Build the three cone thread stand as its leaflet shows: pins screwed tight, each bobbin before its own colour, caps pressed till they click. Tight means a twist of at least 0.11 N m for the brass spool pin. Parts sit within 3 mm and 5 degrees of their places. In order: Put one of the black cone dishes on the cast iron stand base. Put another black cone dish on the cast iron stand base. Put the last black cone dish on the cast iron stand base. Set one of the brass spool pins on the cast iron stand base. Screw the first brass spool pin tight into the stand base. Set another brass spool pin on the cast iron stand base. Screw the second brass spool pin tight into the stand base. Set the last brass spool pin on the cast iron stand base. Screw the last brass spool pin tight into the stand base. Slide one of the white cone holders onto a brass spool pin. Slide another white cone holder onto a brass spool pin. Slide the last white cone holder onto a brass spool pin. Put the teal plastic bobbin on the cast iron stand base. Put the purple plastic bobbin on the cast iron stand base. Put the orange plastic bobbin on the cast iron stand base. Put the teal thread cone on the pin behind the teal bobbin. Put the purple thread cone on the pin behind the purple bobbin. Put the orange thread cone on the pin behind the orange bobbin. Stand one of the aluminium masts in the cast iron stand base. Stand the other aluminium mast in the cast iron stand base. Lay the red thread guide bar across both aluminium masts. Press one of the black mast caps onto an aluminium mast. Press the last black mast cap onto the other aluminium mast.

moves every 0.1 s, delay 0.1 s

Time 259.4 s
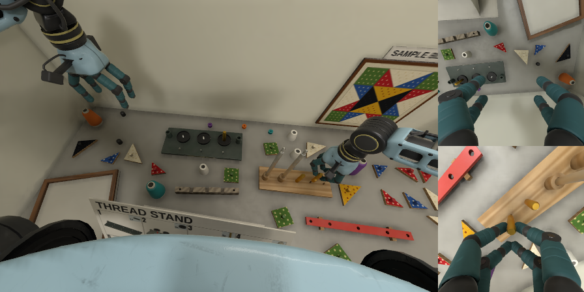C559 R590634309499600500430499571007t518489630i519512630m481506630r481496630e630550250 L432577335501600501402501520081t518548631i519452631m481451631r481548631e386534274 E505559

R500494500
hold
hold
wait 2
R500494500
R500488502
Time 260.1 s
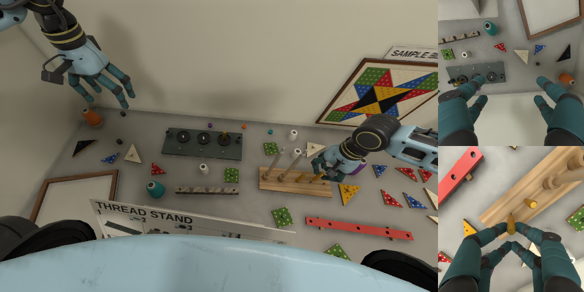C559 R590632309499600500430499571007t518489630i519512630m481506630r481496630e630550250 L432577335501600501402501520081t518548631i519452631m481451631r481548631e386534274 E505559

R501479505
R502473508
R502473512500497500500
R502476517500493500500
R502483521500487500500
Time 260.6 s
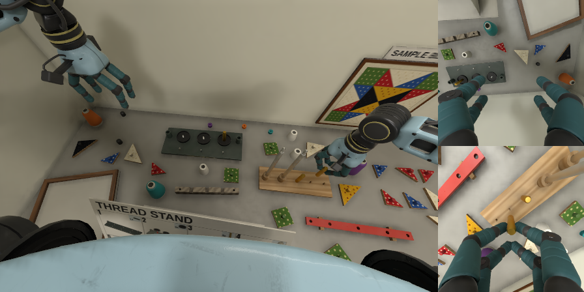C559 R590624312499600500429499570007t518489630i519512630m481506630r481496630e630548250 L432577335501600501402501520081t518548631i519452631m481451631r481548631e386534275 E505559

R502489523500482500500e494492520
R503494525500479500500
R503496526500478500500
R502497527500478500500
R501497527501478500500
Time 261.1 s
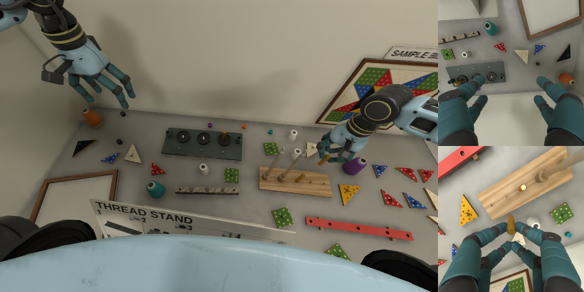C559 R591621322499600499414499551007t518489630i519512630m481506630r481496630e628546258 L432577335501600501402501520081t518548631i519452631m481451631r481548631e386534274 E505559

R501498527501478500500
R501498527501477500500
R501498526501478499500
R501498524501479499500
R501498521501481499500e490496519
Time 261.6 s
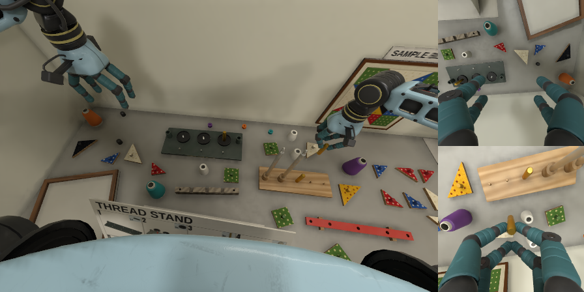C559 R591620332499600499403499523007t518489630i519512630m481506630r481496630e624545267 L432577335501600501402500520081t518548631i519452631m481451631r481548631e386534274 E505559

R501499518500484500500
R501499515500487500500
R501499511500491500500
R500499507501494500500
hold
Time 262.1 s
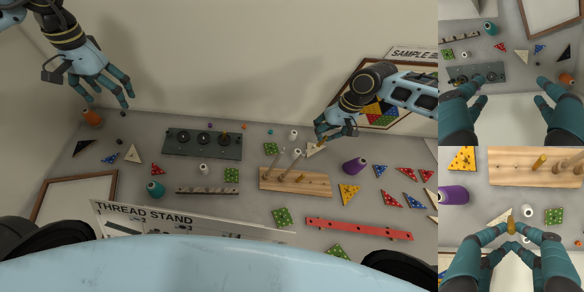C559 R592620339499600499400499504007t518489630i519512630m481506630r481496630e621544271 L432577335501600501402501520081t518548631i519452631m481451631r481548631e386534274 E505559

hold
hold
hold
B498497505
B492489519
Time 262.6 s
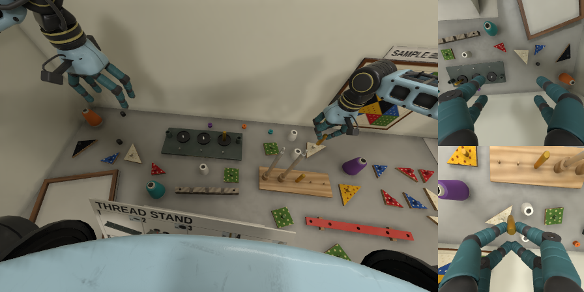C559 R592620339499600500400499502007t518489630i519512630m481506630r481496630e622544271 L432577335501600501402501520081t518548631i519452631m481451631r481548631e386534274 E505559

B485479536
Rt500516493i500474485 B481473546
B482475545
B487483531
B494493515
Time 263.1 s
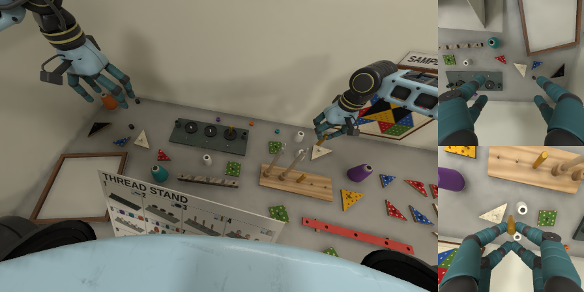C558 R591620340499600500400499502007t518489630i519512630m481506630r481496630e620544274 L431576336500600501402500520081t518548631i519452631m481451631r481548631e385534276 E505559

B498499510
B498502518
B495502530
B493502541
B491503551
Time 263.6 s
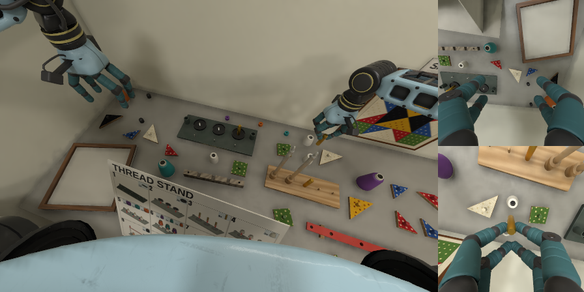C559 R592620339499600500400499502007t518489630i519512630m481506630r481496630e622544270 L432577335501600500402501520081t518548631i519452631m481451631r481548631e386534273 E505559

B489503560
B488503568
B487503575
B487504579
B486504582
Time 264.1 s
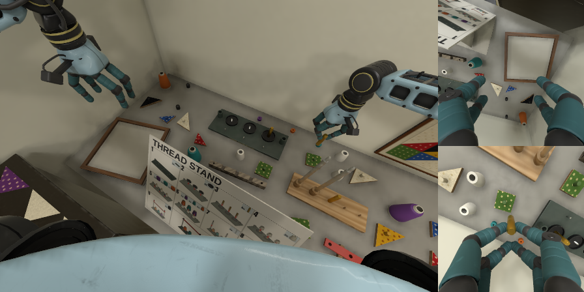C559 R592620339499600500400499502007t518489630i519512630m481506630r481496630e621544271 L432577335501600500402501520081t518548631i519452631m481451631r481548631e386534274 E505559

B485504584
B485504583
B486504581
B487503577
B488503572
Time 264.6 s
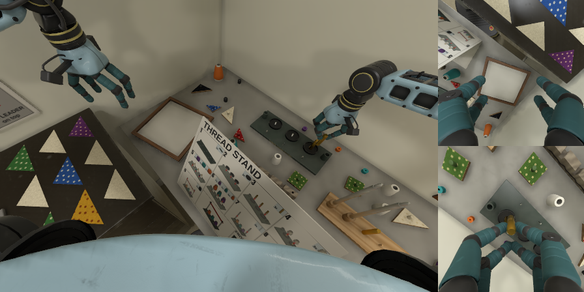C559 R592620340499600500400499502007t518489630i519512630m481506630r481496630e622544272 L432577335501600501402501520081t518548631i519452631m481451631r481548631e386534274 E505559

B489503565
B490503557
B492503547
B494502537
B495501526
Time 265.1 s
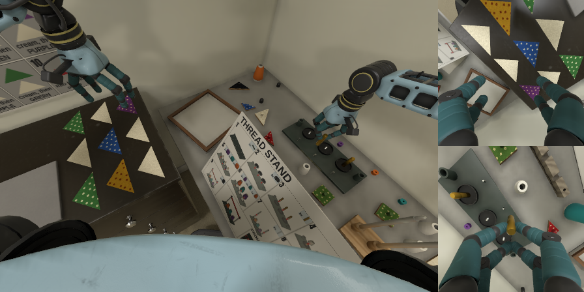C559 R592620340500600500400500502007t518489630i519512630m481506630r481496630e622544272 L432577335501600501402501520081t518548631i519452631m481451631r481548631e386534274 E505559

B497501514
hold
hold
hold
hold
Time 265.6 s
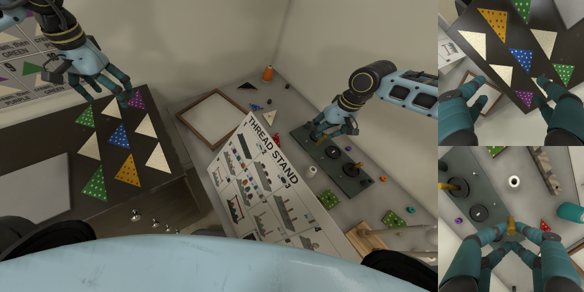C559 R592620340499600500400499502007t518489630i519512630m481506630r481496630e621544272 L432577335501600501402501520081t518548631i519452631m481451631r481548631e386534274 E505559

hold
E498500
E485498
E459496
E425493
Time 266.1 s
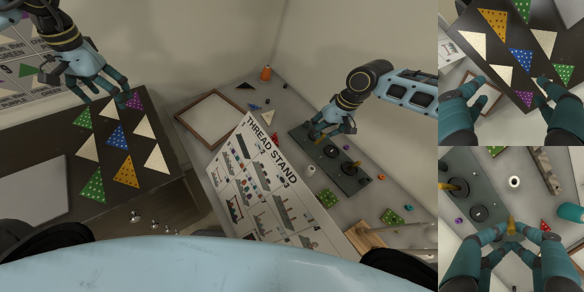C558 R586620344499600500400499497007t518489630i519512630m481506630r481496630e619544277 L427577331501600501401501515081t518548631i519452631m481451631r481548631e384534268 E502559

E392490
E366487
E350485
E347485
E356486
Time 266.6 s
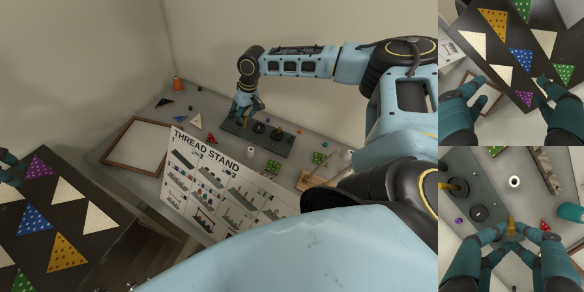C555 R502621370500600499423499436007t518489630i519512630m481506630r481496630e569545338 L384578262500600501413501451081t518548631i519452631m481451631r481548631e389535186 E464555

E376488
E407491
E443494
hold
hold
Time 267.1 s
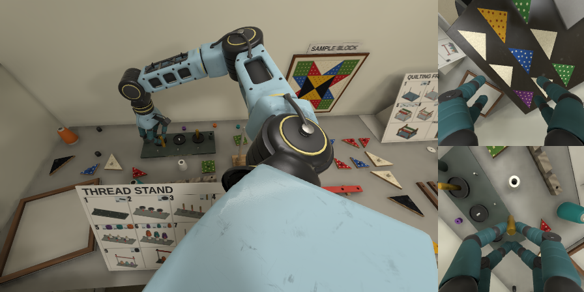C552 R440622353500600499460499408007t518489630i519512630m481506630r481496630e514546355 L384579204500600501445501417081t518548631i519452631m481451631r481548631e423536138 E437552

hold
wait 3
R500500500500497500500
R499500501500494500500
R498501504500489500500
R497501506500485500500
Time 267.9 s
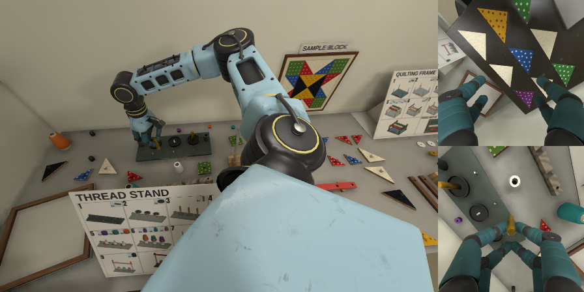C552 R438622353500600499465499406007t518489630i519512630m481506630r481496630e512546355 L384579202500600501446501416081t518548631i519452631m481451631r481548631e424536137 E436552

R496502507500481500500
R494503508500478500500
R493503509500477500500
R493503509500476500500
R493502509500476500500
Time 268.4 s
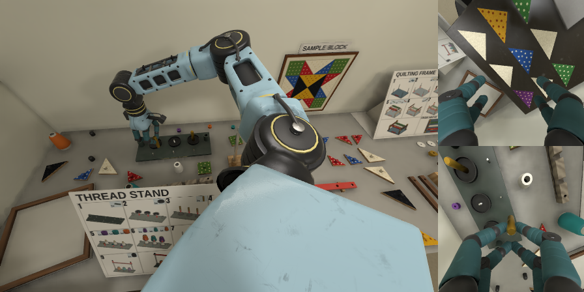C552 R436623356501600499490499400007t518489630i519512630m481506630r481496630e510547355 L384579202500600501446501416081t518548631i519452631m481451631r481548631e424536137 E436552

R494502509500476501500
R494502509500476501500
R494502508500476501500e489499497
R493502509500476500500e488501497
R493502509500476500500e487500496
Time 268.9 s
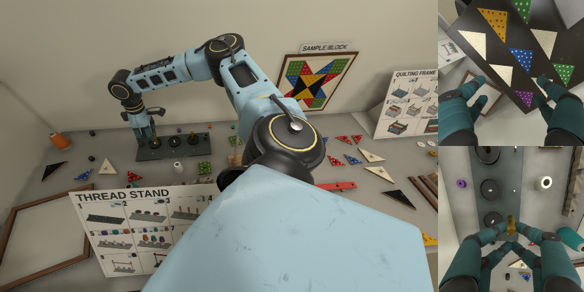C552 R434624360500600498523498403007t518489630i519512630m481506630r481496630e506548354 L384579202500600501446501416081t518548631i519452631m481451631r481548631e424536137 E436552

R493502509500476500500
R494503509500476500500
R494502509500476500500
R494502509500476500500
R494502509500476500500
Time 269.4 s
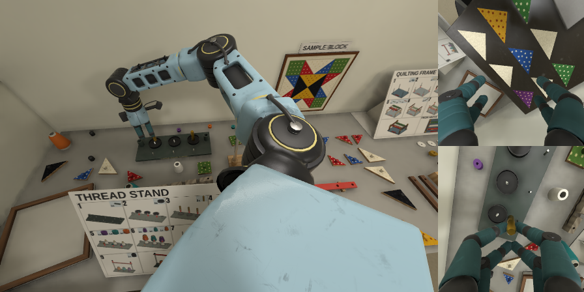C552 R431625363502600498553498415007t518489630i519512630m481506630r481496630e502549353 L384579202500600501446501416081t518548631i519452631m481451631r481548631e424536137 E436552

R494502509500476500500
R494503508500476501500
R494503507500476501500
R495505506500478501500
R496507506500481500500
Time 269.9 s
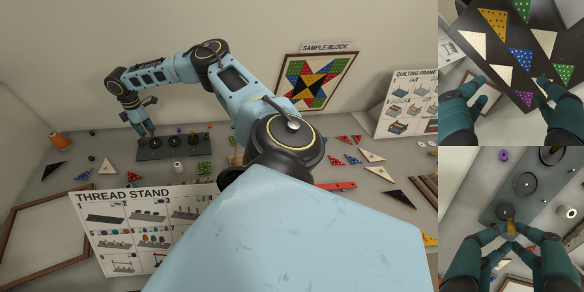C552 R428627367502600498577497436007t518489630i519512630m481506630r481496630e499551351 L384579202500600501446501416081t518548631i519452631m481451631r481548631e424536137 E436552

R497512505501487500500
R498516504
R500516502
R500513501
R501509500
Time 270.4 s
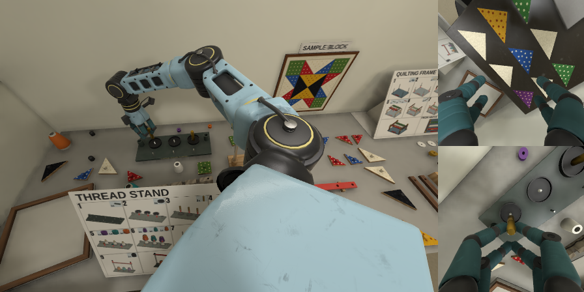C552 R427632369502600499585497448007t518489630i519512630m481506630r481496630e496554350 L384579202500600501446501416081t518548631i519452631m481451631r481548631e425536137 E436552

hold
hold
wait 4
R502499499
hold
hold
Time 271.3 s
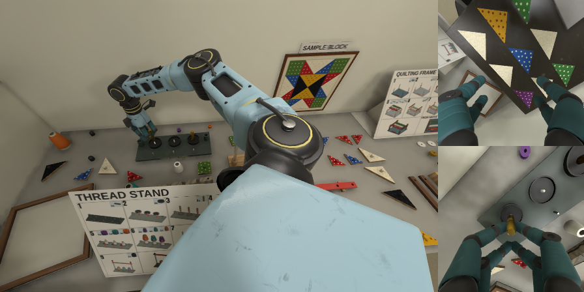C552 R427634369502600499585498448007t518489630i519512630m481506630r481496630e496555350 L384579202500600501446501416081t518548631i519452631m481451631r481548631e425536137 E436552

hold
R501499498
hold
R501501498
hold
R501502499
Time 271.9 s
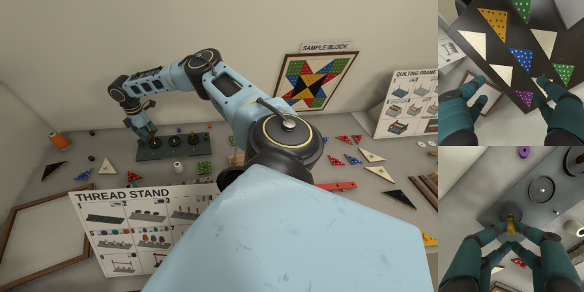C552 R427634369502600499585498448007t518489630i519512630m481506630r481496630e496555350 L384579202500600501446501416081t518548631i519452631m481451631r481548631e424536137 E436552

R500502499e495499497
R500503499
R501503499
R501503499t500515493i499473484
R501502499
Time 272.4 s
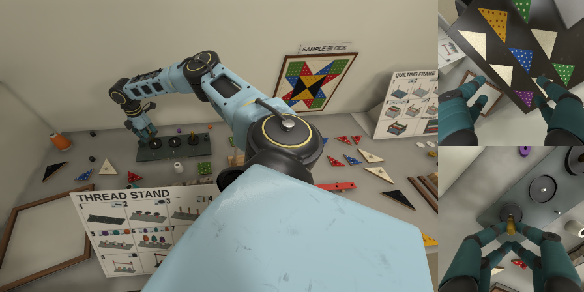C552 R427637369502600499585498448007t518489630i519512630m481506630r481496630e495556349 L385580202500600501446501416081t518548631i519452631m481451631r481548631e425536137 E436552

R501502499
hold
R501501499
hold
R501500500500502500500
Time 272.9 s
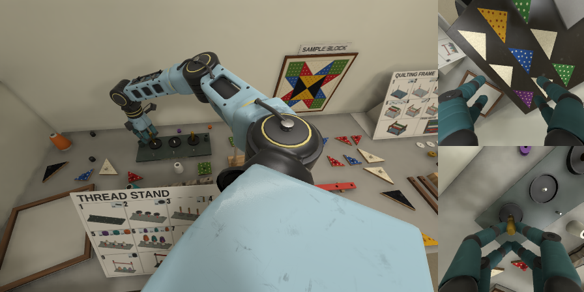C552 R427638369502600499585498448007t518489630i519512630m481506630r481496630e495557349 L384580202500600501446501416081t518548631i519452631m481451631r481548631e425536137 E436552

R501500500500505500500
R501500500500509500500
R500500500500513500500
R500500501500515500500
R499500501500517500500
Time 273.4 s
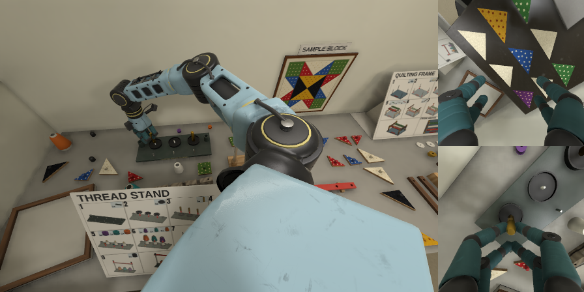C552 R427638369502600499580498440007t518489630i519512630m481506630r481496630e495557349 L384580202500600501446501416081t518548631i519452631m481451631r481548631e425536137 E436552

R499500501500517501500
R499500501500517501500
R500500501500516501500
R500500502500516500500
R500499502500516500500
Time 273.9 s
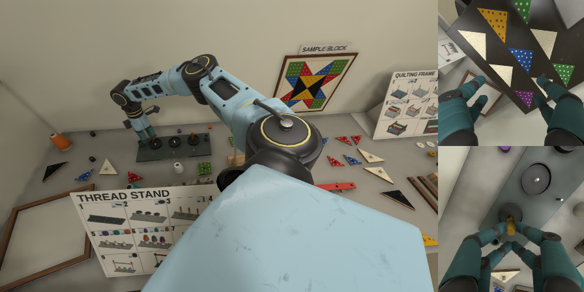C552 R426639369501600498565498424007t518489630i519512630m481506630r481496630e494558349 L384580202500600501446501416081t518548631i519452631m481451631r481548631e425536137 E436552

R499499502500517500500
R499499501500517500500
R500500501500517500500e494499498
R500500502500517500500
R500500502500517500500
